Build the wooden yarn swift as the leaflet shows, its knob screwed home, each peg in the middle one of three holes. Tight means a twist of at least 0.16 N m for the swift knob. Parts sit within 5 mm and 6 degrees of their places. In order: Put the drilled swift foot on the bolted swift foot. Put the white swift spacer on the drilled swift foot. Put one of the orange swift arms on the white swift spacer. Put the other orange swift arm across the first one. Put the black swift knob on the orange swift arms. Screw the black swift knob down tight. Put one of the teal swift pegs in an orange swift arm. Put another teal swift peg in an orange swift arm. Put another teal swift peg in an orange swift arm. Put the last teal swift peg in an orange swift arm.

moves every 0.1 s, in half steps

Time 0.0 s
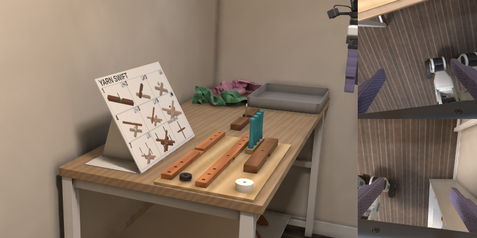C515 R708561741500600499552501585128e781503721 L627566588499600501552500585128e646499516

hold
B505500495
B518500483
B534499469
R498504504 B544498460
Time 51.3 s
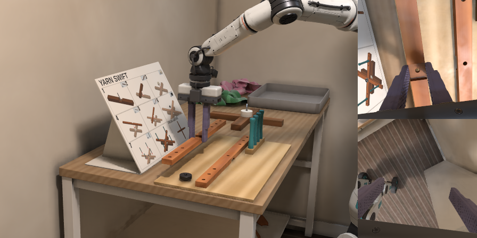C515 R741536776500600499587501550128e795478723 L519616621501600500592499460032e572510582

L530486566
L537482581502500500500
L542480590
L544480592
L544480592
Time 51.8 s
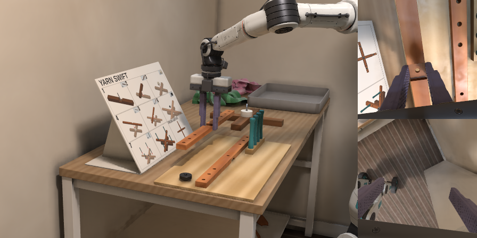C515 R741536776500600499587501550128e795478723 L529612643500600500592500460032e571518584

L545480594
L543480594e491582545
L543482594
L545484594
L546486592
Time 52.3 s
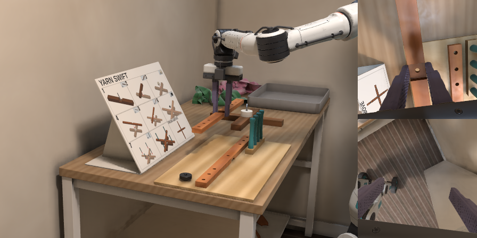C515 R741536776500600499587501550128e795478723 L541607668500600500592500460032e569540597

L546486592
L547488594
L545490596
L543492596
L543496596
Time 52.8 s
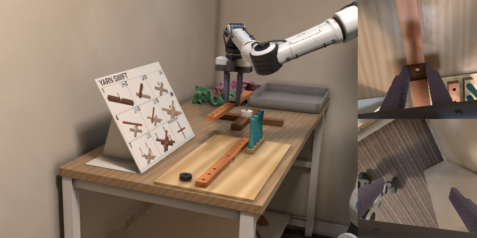C515 R741536776500600499587501550128e795478723 L554604694501600500592500460032e570551621

L543498596
L545500596
L545502596
L545504594
L546508590
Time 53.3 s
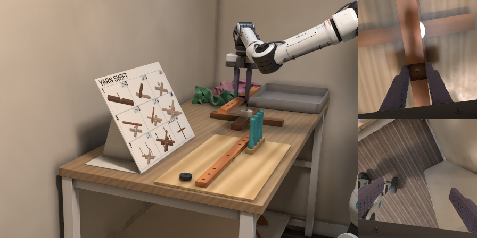C515 R741536776500600499587501550128e795478723 L566604720501600500592499460032e577553647

L537508575
L527508560
L516510536
L508512515
L504510504
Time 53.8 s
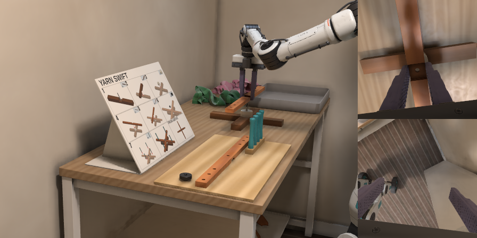C515 R741536776500600499587501550128e795478723 L573607734500600501592500460032e583552659

L502506502
L502504502
hold
hold
hold
L500502498
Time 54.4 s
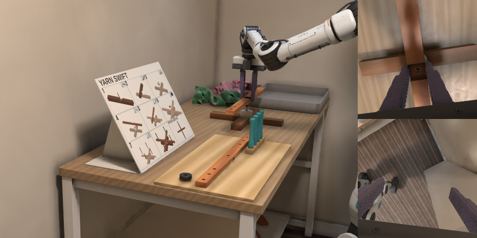C515 R741536776500600499587501550128e795478723 L573608734501600501592500460032e583553659

L498506496
L498508496
L498506500
L500504500
L502504498
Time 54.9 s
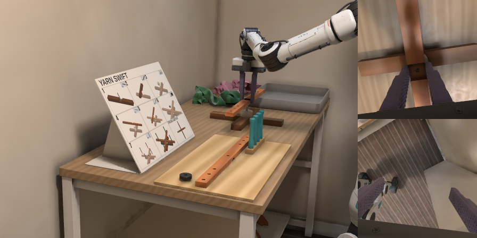C515 R741536776500600499587501550128e795478723 L573610734501600501592500460032e583554659

L502504498
L500504500
L498504502498500500500
L500506502496500500500
L500506502496500498500
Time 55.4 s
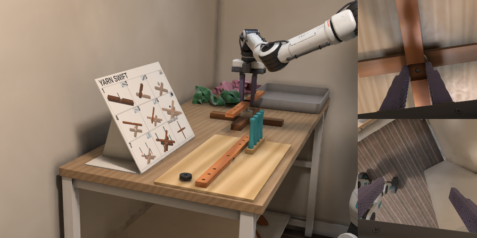C515 R741536776500600499587501550128e795478723 L573612734501600499592499460032e584554660

L500508502494500497500
L500508504
L500506504498500500500
L500506502
L500504500
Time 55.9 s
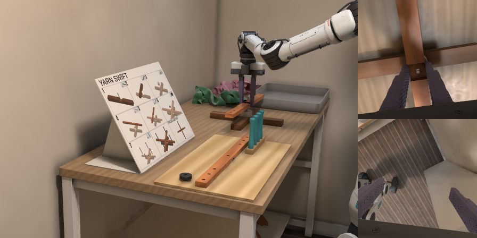C515 R741536776500600499587501550128e795478723 L573614734502600496592496460032e586553662

L500502498
L500502496
L503502494
L503504494
L503506494500500500500
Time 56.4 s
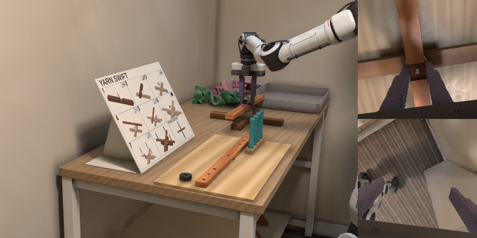C515 R741536776500600499587501550128e795478723 L573615733502600497592497460032e585554661

L500508498504500500500
L498508502506500503500
L498508502506500503500
L500508502504500502500
L500510502
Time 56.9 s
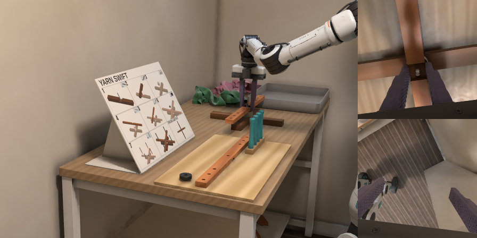C515 R741536776500600499587501550128e795478723 L573617733501600500592500460032e585556658

L500508502
L500506500
hold
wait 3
L500500500
hold
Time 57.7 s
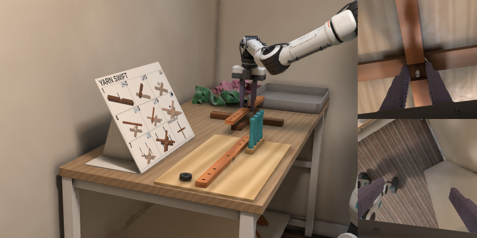C515 R741536776500600499587501550128e795478723 L573618733500600500592500460032e585556658

hold
hold
L500500500500500500514
L500500500500500500512
hold
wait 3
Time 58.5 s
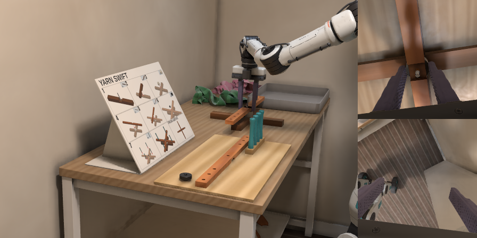C515 R741536776500600499587501550128e795478723 L573618733500600500592500460044e585556658

L500496500
L498486500
L493474489
L486472468
L475476443500500500504
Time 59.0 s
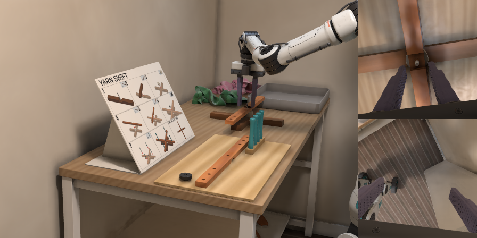C515 R741536776500600499587501550128e795478723 L571613729500600501591500460044e582556655

L463482419
L459486405
L458490398
L458494398
L458496398
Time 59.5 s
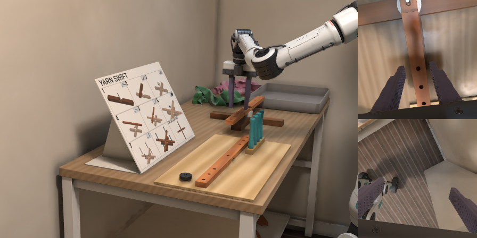C515 R741536776500600499587501550128e795478723 L559609702500600501591501460048e573556630

L458494398
L460496399
L464498397
L468500394498498498500
L472502394
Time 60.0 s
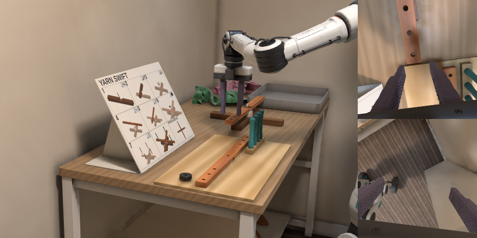C515 R741536776500600499587501550128e795478723 L549609674500600501592500460048e570547602

L474506394
L476510394
L482514397
L488516398500502500500e510344465
L492516394e518354486
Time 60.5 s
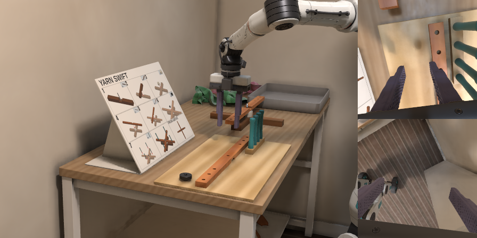C515 R741536776500600499587501550128e795478723 L545612648501600500591500459048e571514583

L495516391500498500505e523386495
L501522389
L502524398
L504524412
L504524434
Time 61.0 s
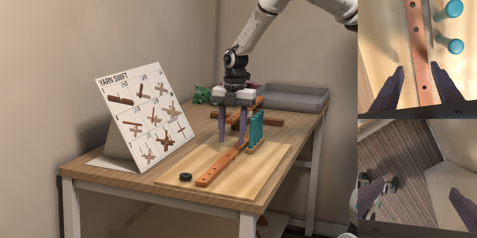C515 R741536776500600499587501550128e795478723 L545619618500600501592500460053e577493581

L501524460500500500497
L498520480
L499512492
L500504498498500500507
hold
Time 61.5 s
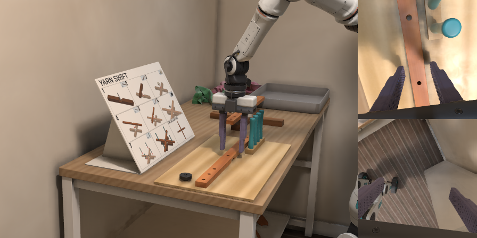C515 R741536776500600499587501550128e795478723 L545622614500600500592500460050e577494581

hold
hold
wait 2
L498512500
L498524498502502500500
L498526498
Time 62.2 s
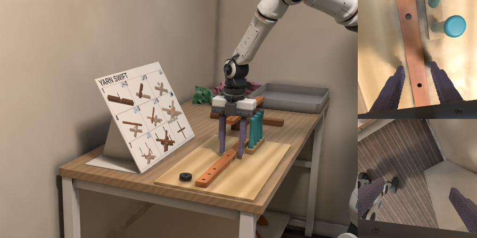C515 R741536776500600499587501550128e795478723 L544625614501600501591500460050e576496581

L498520500500500500500
L500510500
L500504500
hold
L500500500500500500471
hold
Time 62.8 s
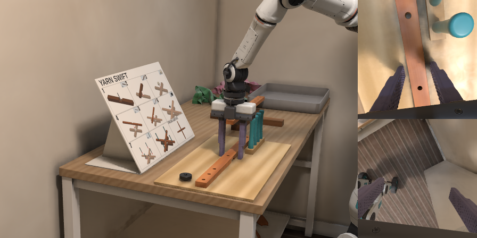C515 R741536776500600499587501550128e795478723 L544628614501600501592500460050e575499581

hold
hold
hold
hold
L500496500
L498484500
